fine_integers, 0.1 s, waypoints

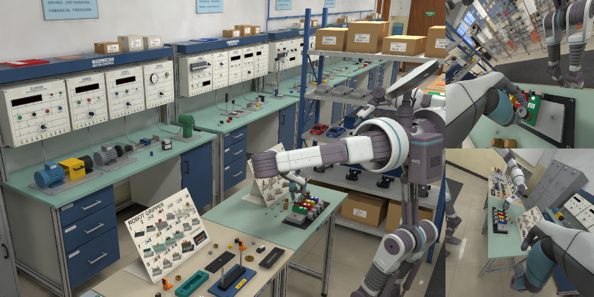R 597 -401 384, 0 0 -100, 17 99 0, 22, tips 24 29 133, 25 88 135, 9 54 92. L 492 208 113, 0 -1 -100, 35 94 -1, 0, tips 7 -46 153, 38 -71 155, 9 -54 87. Base. Camera -1105 1653 1169, 81 -49 -34, -52 -86 0
59739,-40111,38369,2677,31276,69,2156,2449,2907,13291,2509,8759,13457,872,5447,9246,49237,20820,11289,-5619,-30903,124,0,672,-4644,15289,3815,-7072,15529,898,-5427,8725,0,0,0

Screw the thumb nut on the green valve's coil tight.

59783,-40068,38405,2676,31310,40,2279,2451,2903,13283,2498,8762,13451,874,5385,9218,49234,20888,11299,-5620,-30894,321,0,267,-4267,15291,4158,-7192,15425,898,-5427,8692,-3,-9,4
